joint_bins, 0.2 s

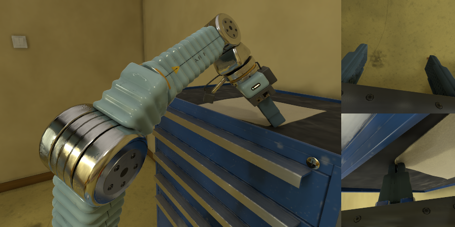R joints 42 -28 -17 77 -50 85 52, -24 -628 980, -33 -55 -77, 83 -56 4, 2. L joints -23 12 2 63 -20 113 18, 424 203 935, 0 0 -100, 0 100 0, 94. Torso joints 239. Camera -294 -200 1126, 83 -48 -29, -50 -87 0

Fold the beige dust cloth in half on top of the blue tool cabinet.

129 132 129 123 127 132 125 6 128 128 128 128 128 128 128 255 128
